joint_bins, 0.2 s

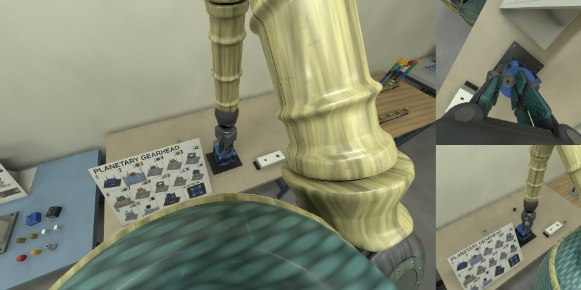R joints 139 -5 -2 134 -138 7 30, 515 -219 163, -1 0 -100, 94 35 -1, 21. Torso joints 803. Base. Head -21 53. Camera 118 -27 793, 55 -22 -80, -37 -93 0

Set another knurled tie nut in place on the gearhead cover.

123 126 135 126 125 123 122 1 128 128 128 128 128 128
